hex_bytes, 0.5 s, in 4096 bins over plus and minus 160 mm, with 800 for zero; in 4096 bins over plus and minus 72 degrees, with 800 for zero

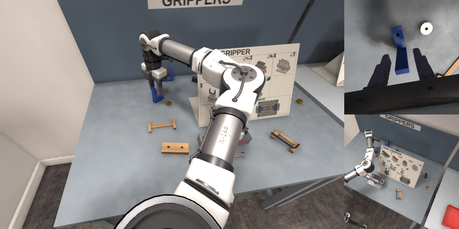R -75 454 573, 0 100 0, 71 0 -71, 42. Base. Camera 527, 0 74 68, 100 0 0

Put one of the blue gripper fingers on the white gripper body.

7F97FA80F7FE8007F1FBB800800800
